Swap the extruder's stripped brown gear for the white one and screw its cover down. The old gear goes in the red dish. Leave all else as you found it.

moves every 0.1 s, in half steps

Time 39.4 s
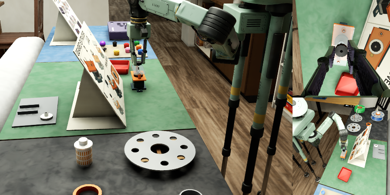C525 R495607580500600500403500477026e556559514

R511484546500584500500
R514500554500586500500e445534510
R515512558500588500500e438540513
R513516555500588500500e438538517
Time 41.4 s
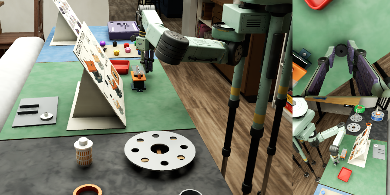C525 R503629614500600500561500579025e523580527

R500518500
R500520500
R502514499
R502508499
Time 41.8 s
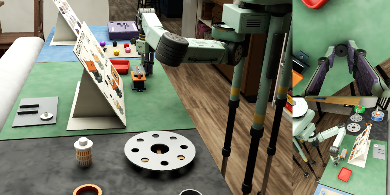C525 R503632614500600500561500579025e523581526

R500506500500500500515
R498502501500500500513
hold
R500498500
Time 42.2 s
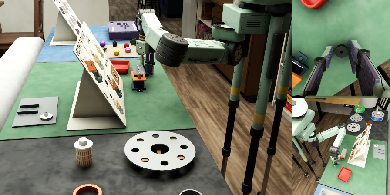C525 R503633614500600500561500579038e523582526

hold
hold
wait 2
R500486500
R499470498500504500522
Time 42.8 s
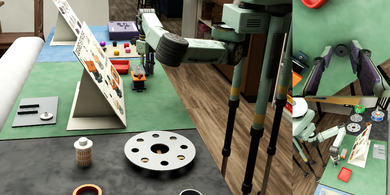C525 R503632614500600500561500579038e523581526

R498452494500516500500
R497438490500528500500
R495432479500534500500e523464491
R493436466500536500500e533462484
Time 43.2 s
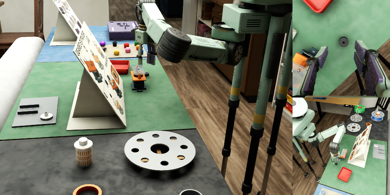C525 R502621612500600500572500570056e526576526

R488444452500536500500e537478476
R485454442500536500500e546478472
R483468436499534498500e549482469
R482478431499534498500e551484471
